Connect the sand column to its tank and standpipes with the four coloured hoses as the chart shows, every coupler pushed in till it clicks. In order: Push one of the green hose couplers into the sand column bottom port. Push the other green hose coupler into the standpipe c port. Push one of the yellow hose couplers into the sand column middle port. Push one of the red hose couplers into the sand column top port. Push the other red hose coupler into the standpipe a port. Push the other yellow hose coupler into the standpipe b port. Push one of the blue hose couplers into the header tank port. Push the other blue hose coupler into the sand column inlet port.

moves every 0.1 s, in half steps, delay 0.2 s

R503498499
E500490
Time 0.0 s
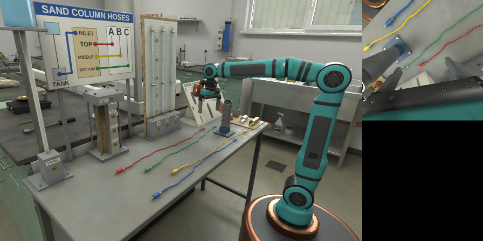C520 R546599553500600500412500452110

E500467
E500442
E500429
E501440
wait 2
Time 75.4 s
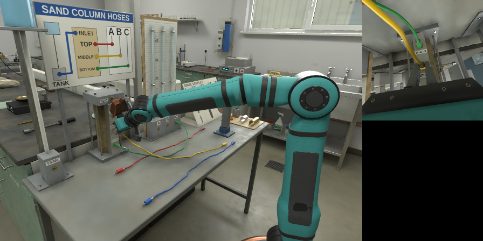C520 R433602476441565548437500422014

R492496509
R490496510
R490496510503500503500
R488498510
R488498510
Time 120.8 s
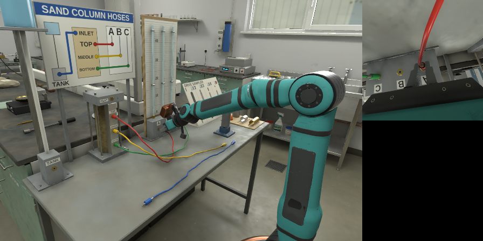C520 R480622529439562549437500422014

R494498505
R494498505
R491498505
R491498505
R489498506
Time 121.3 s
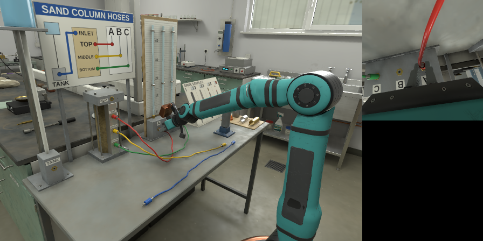C520 R479622530439562549437500422014

R489498506
R489500506501500502500
R488500507
R486500509
R486500511
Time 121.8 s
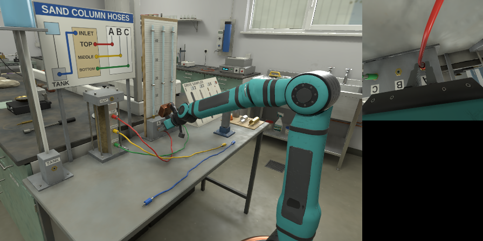C520 R477622531439562550437500423014

R486500511
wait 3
R491500505
R494500502
R497498500
R500498497
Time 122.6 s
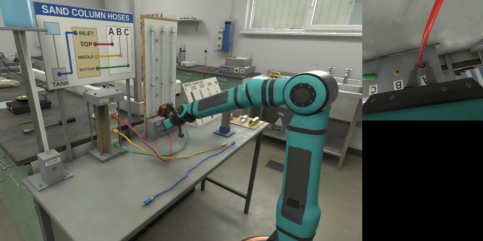C520 R477622532439562549437500423014

R503498495
R505498493
hold
hold
hold
R502496496497498500526
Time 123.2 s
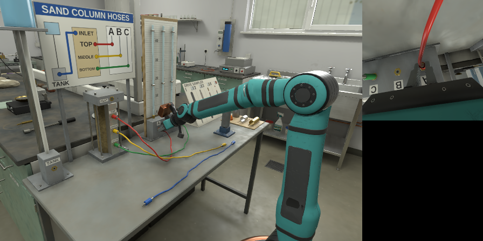C520 R477622532439561550437500423014

R500496497
hold
R498498501499500498500
R502496499
R506492495
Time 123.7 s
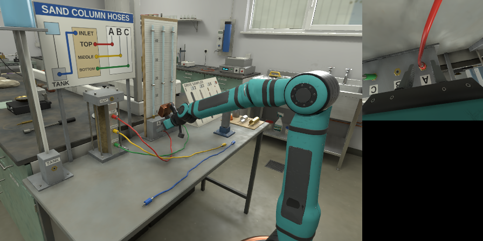C520 R477621532439562549437499422040

R513482487
R522472480
R533462474
R539458468
R531466475
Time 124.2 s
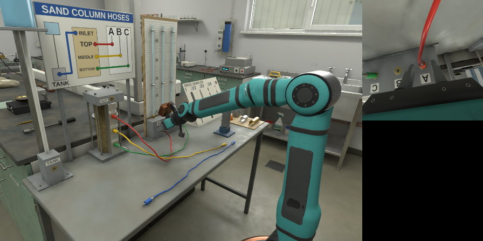C520 R478620531439563549437499422040

hold
hold
hold
hold
R513490497500506500488
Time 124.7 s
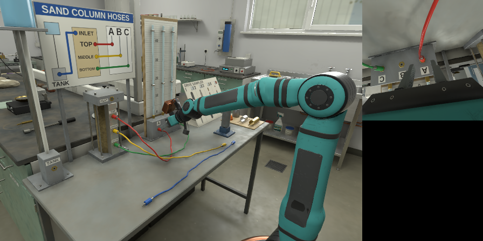C520 R483615527439563549437499422040

R525480495500510500500
R543468493499518498500
R558456491499526498500
R569450490499532498500
R575450490499538499500
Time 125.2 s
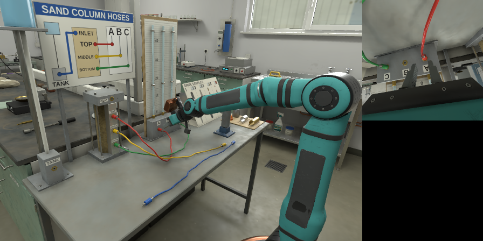C520 R486612526442563552433499426028

R578460489499540499500
R577472491499542499500
R576484492498544499500
R572490495500544497500
R570494495501544498500
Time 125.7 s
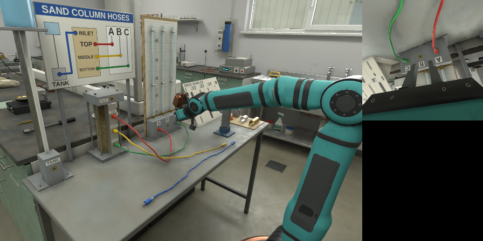C520 R501605524458564564416499446028

R568498497501544498500
R567498495502542501500
R565498495502542501500
R563498495500542500500
R562502496500544500500
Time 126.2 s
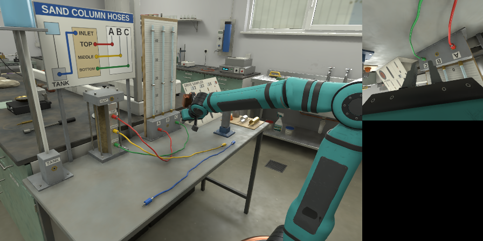C520 R513605524476564572405499469028

R560502498500544500500
R560504497500544498500
R559504497500542498500
R558504496500542498500
R558504497500542500500
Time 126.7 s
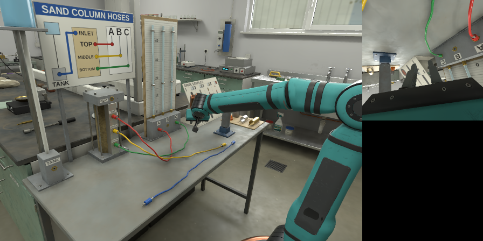C520 R524605523496564576400499496028

R558506496500542500500
R558506497500542500500
R558508496500542498500
R560508494500544498500
R560508493500544498500
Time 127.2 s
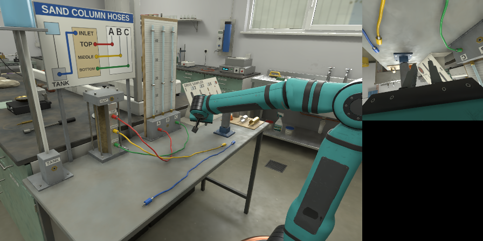C520 R536607523518564574403499525028

R560508491500544500500
R560510490500542500500
R563514489500542500500
R565522487499542498500
R565536485499542498500
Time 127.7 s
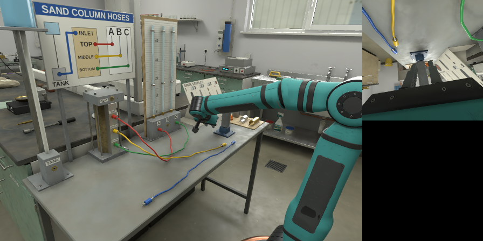C520 R547609522538565566414499550028

R564550484499542498500
R563560484500540500500
R557560484500538500500
R547554486500532500500
R538544487499524499500
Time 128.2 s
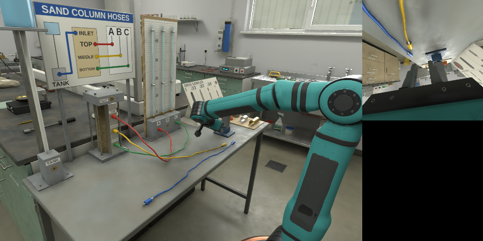C520 R558617519553565555428499569028

R524528492499516499500
R514512493
R505504497500504500500
R502500497
hold
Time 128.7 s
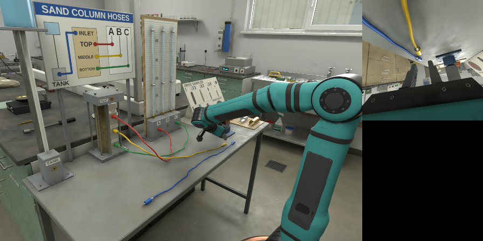C520 R563624518560565547438500579028

hold
R501504498
R503512500
R504520498
R506524499
R506526499500498500500
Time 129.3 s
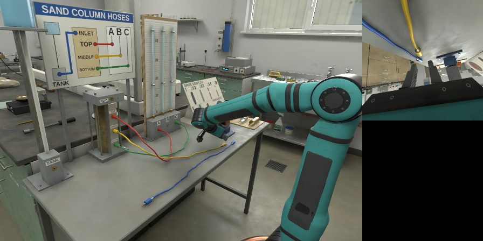C520 R563625518560565547438500579028

R504528498
R504530498
R501530498
R501526498
R501522498
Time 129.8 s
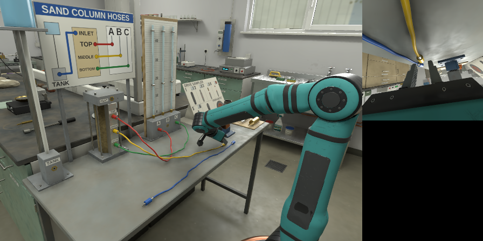C520 R564631518560565548438500578028

R501516498
R501512498
hold
hold
hold
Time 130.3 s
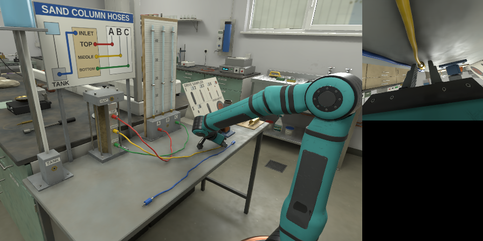C520 R564635518560565548438500578028

R501502498500500500472
hold
hold
hold
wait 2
R501500498
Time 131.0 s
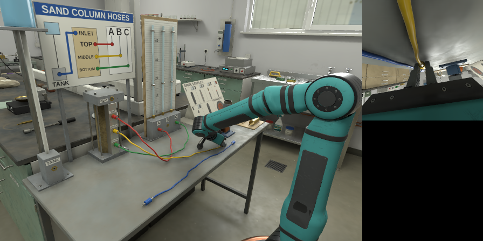C520 R564635518560564548438500578014

R501496498
R501492498
R501486498
R501478498
R501474498
R498472499500496500500
R494474498500492500500
R488470496500486500500
